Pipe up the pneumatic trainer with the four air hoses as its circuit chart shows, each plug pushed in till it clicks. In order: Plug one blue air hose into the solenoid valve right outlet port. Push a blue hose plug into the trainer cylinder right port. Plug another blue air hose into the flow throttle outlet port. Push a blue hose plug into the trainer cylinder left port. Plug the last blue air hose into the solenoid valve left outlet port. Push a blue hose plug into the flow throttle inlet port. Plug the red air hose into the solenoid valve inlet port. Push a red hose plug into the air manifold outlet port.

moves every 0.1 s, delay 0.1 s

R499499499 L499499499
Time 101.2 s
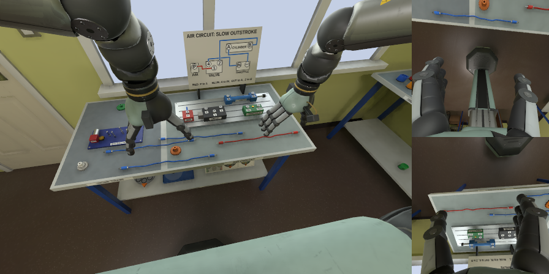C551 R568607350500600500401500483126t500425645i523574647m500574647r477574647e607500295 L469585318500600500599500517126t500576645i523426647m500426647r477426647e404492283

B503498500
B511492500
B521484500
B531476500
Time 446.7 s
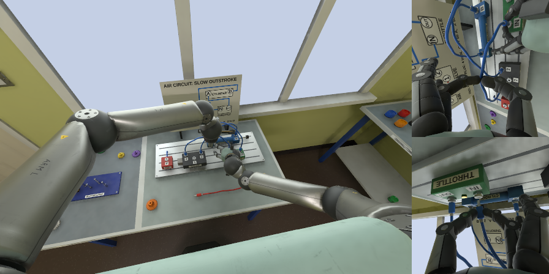C551 R531686377507564577401499511008t500486644i523577645m500511646r477578645e594618284 L506653377505583556492556417000t500511629i523418643m500493631r477418643e435570312

hold
hold
hold
hold
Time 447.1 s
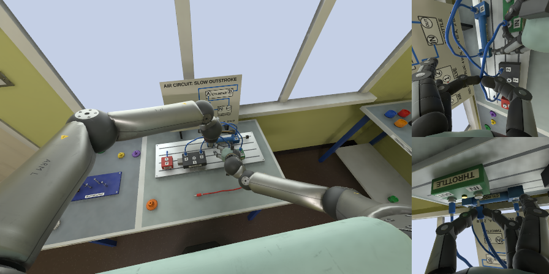C551 R531686377507564577401499511008t500486644i523577645m500511646r477577645e594618284 L506653377505583556492556417000t500511629i523418643m500493631r477418643e435570312

hold
hold
hold
hold
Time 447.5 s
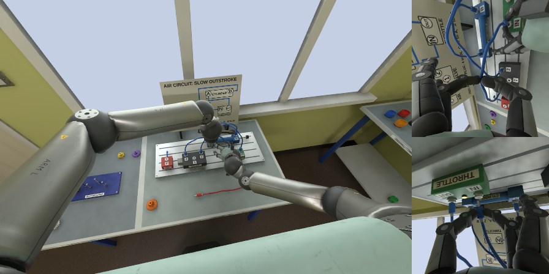C551 R531686377507564577401499510007t500486644i523577645m500511646r477577645e594618284 L506653377505583556492556417000t500511629i523418643m500493631r477418643e435570312

hold
hold
hold
hold
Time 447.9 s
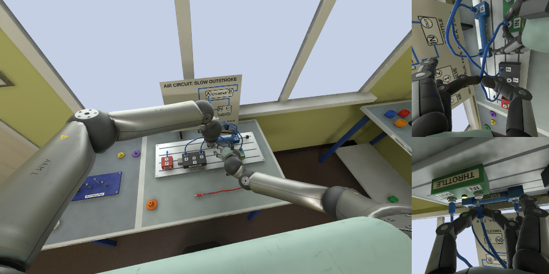C551 R531686377507564577401499510007t500486644i523577645m500511646r477577645e594618284 L506653377505583556492556417000t500511629i523418643m500493631r477418643e435570312

hold
hold
Rt500510496m500486493
Rt500512495m500483491
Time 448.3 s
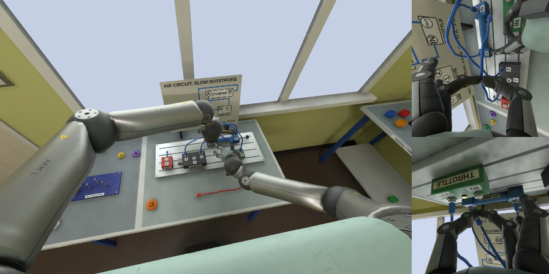C551 R531686377507564577401499511000t500490643i523577645m500503643r477577645e594618284 L506653377505583556492556417000t500511629i523418643m500493631r477418643e435570312

Rt500496502i500519488m500506503r500520489
Rt500499502i500525484m500502503r500525484
Rt500501502m500500503r500521486
Rt500503501
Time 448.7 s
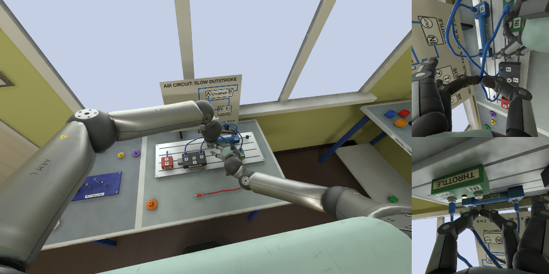C551 R531686377507564577401499511000t500489645i523600632m500506646r477599632e594618284 L506653377505583556492556417000t500511629i523418643m500493631r477418643e435570312

Rt500504500i500503497
Rt500504498i500501499m500493497r500501500
Rt500515493i500498502m500477487r500496504
Rt500524486i500494505m500464474r500494505
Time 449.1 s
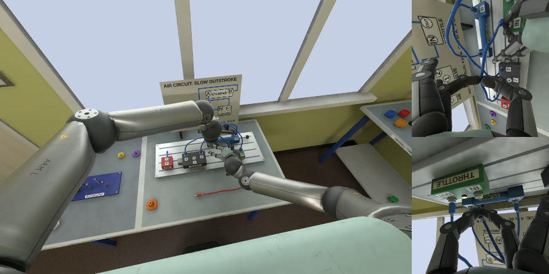C551 R531686377507564577401499510000t500491645i523602630m500504647r477602629e594618284 L506653377505583556492556417000t500511629i523418643m500493631r477418643e435570312

R499498497t500526483m500462470r500494505
R498496492500500497500t500516490i500498502m500475482r500499501 L499498499
R497495486500500494500t500496498i500503497m500500496r500504497 L498497499
R496493482500500492500t500484501i500505495m500517500r500505496 L497497499
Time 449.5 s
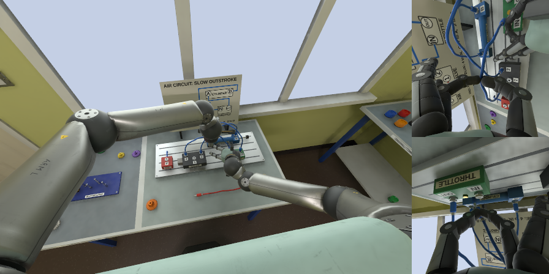C551 R530685374510564576401503510000t500492643i523598633m500504645r477599632e593618285 L505653377505583556492556417000t500511629i523418643m500493631r477418643e434570312

R497493481500500490500t500484501m500519501 L497497499
R498493485499500489500t500487502m500516502r500502498 L497496499
R500494490499500488500i500502499 L497496498
R500495493499500488500 L497497498
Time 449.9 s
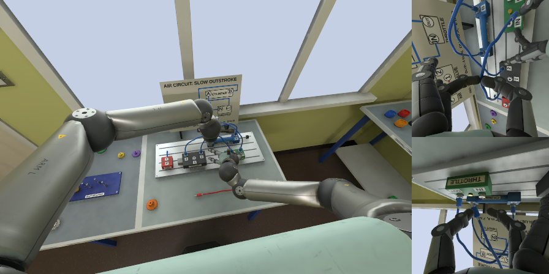C551 R530683368519563576402518510027t500477645i523603629m500522646r477602630e590616292 L505652377505583556492556417000t500511629i523418643m500493631r477418643e433569312

R499495493499500489500 L497497499
R499495494499500489500 L497496499
R499496495499500489500 L497496499
R499497496499500489500e477485526 L498496499
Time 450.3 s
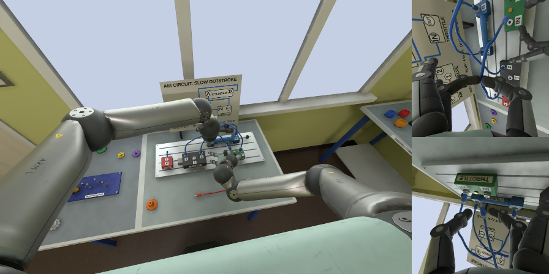C551 R530681366528560575406534508029t500476645i523603629m500523646r477602629e582612302 L504651377505583556492556417000t500511629i523418643m500493631r477418643e432569312

R499497497500500489500 L498496499
R499497498500500491500 L498497499
R499498497499500494500e492493509 L498498498
hold
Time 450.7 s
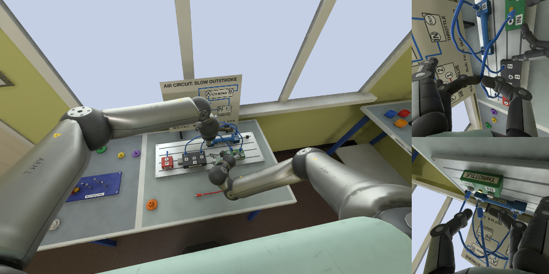C551 R531681365535556575411546508029t500476645i523603629m500523646r477602629e576606310 L503650377505583556492556417000t500511629i523418643m500493631r477418643e432568312

hold
hold
hold
hold
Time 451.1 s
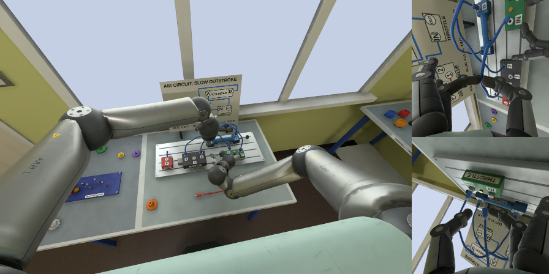C551 R531681365536556574412546508029t500476645i523603629m500523646r477602629e575606311 L503650377505583556492556417000t500511629i523418643m500493631r477418643e432568312

hold
hold
hold
hold
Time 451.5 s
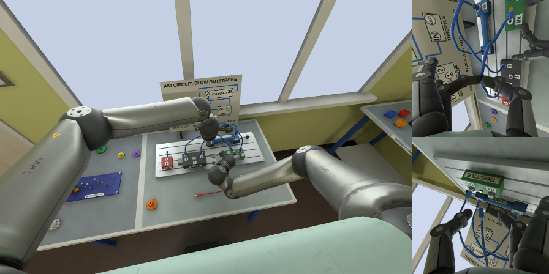C551 R531681365536556574412546508029t500476645i523603629m500523646r477602629e576606311 L503650377505583556492556417000t500511629i523418643m500493631r477418643e432568312

hold
hold
hold
hold
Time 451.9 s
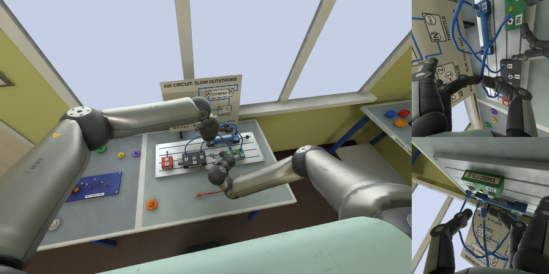C551 R531681365536556574412546508029t500476645i523603629m500523646r477602629e576606311 L503650377505583556492556417000t500511629i523418643m500493631r477418643e432568312

hold
hold
hold
hold
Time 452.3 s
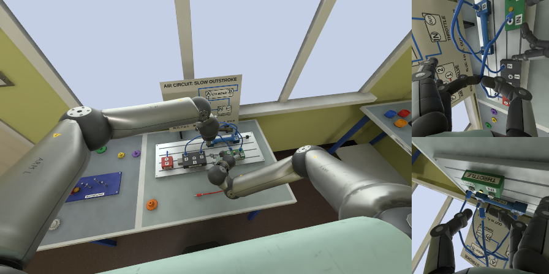C551 R531681365536556574412546508029t500476645i523603629m500523646r477602629e576606311 L503650377505583556492556417000t500511629i523418643m500493631r477418643e432568312

hold
hold
hold
hold
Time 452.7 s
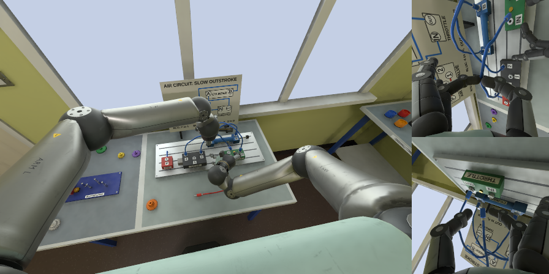C551 R531681365536556574412546508029t500476645i523603629m500523646r477602629e576606311 L503650377505583556492556417000t500511629i523418643m500493631r477418643e432568312

hold
hold
hold
hold
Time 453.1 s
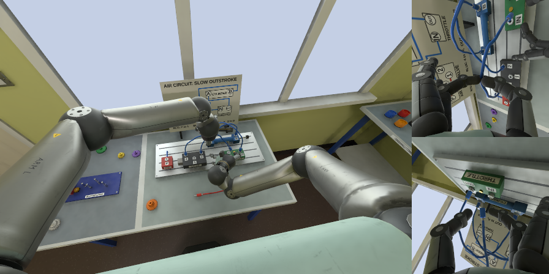C551 R531681365536556574412546508029t500476645i523603629m500523646r477602629e576606311 L503650377505583556492556417000t500511629i523418643m500493631r477418643e432568312

hold
hold
hold
hold
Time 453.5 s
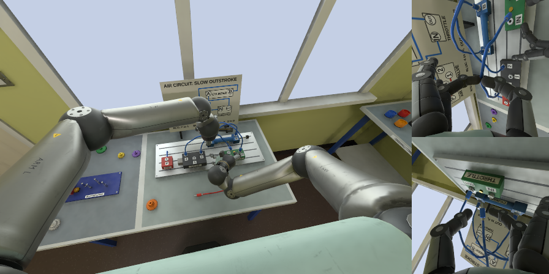C551 R531681365536556574412546508029t500476645i523603629m500523646r477602629e576606311 L503650377505583556492556417000t500511629i523418643m500493631r477418643e432568312

hold
hold
hold
hold
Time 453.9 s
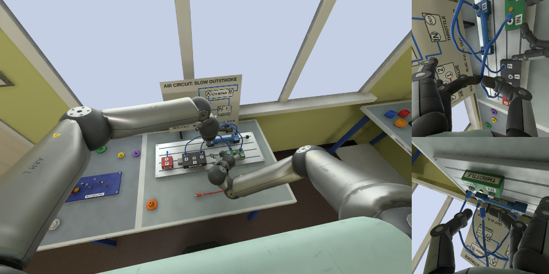C551 R531681365536556574412546508029t500476645i523603629m500523646r477602629e576606311 L503650377505583556492556417000t500511629i523418643m500493631r477418643e432568312

hold
hold
hold
hold
hold
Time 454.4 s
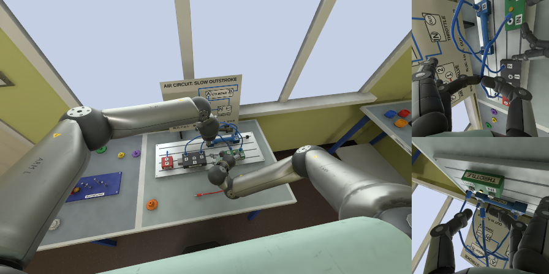C551 R531681365536556574412546508029t500476645i523603629m500523646r477602629e576606311 L503650377505583556492556417000t500511629i523418643m500493631r477418643e432568312

hold
hold
R498499501
R498500504
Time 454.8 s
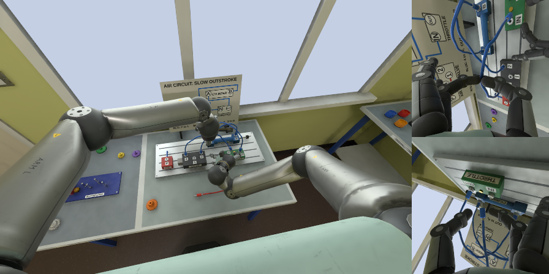C551 R530681366536556574412546508029t500476645i523603629m500523646r477602629e576606310 L503650377505583556492556417000t500511629i523418643m500493631r477418643e432568312

R498501506501499500500
R498501508
R498500510501498501500
R499499511
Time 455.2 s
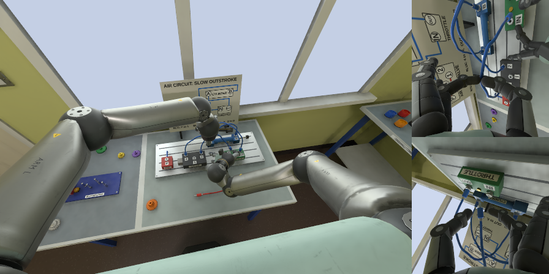C551 R530682370534556575411546507029t500476645i523603629m500523646r477602629e577609307 L503650377505583556492556417000t500511629i523418643m500493631r477418643e432568312

R500499510
R500499510
R500499508
R500498505
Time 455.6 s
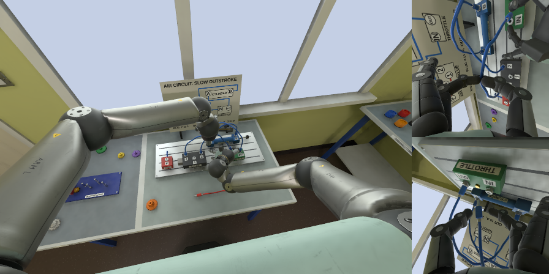C551 R530682375534556576411545506029t500476645i523603629m500523646r477602629e578612304 L503650377505583556492556417000t500511629i523418643m500493631r477418643e432568312

hold
R499498499
hold
R499498499
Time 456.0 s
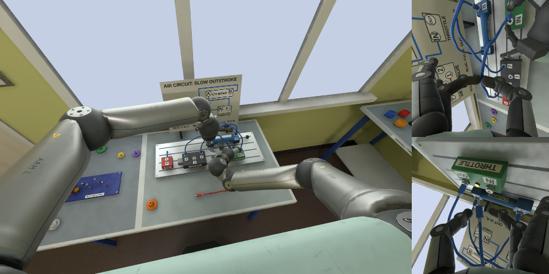C551 R530682375534556576411545506029t500476645i523603629m500523646r477602629e579612304 L503650377505583556492556417000t500511629i523418643m500493631r477418643e432568312

hold
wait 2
R500499498t500502500m500499500
R501499498t500505500m500495500
R501499499
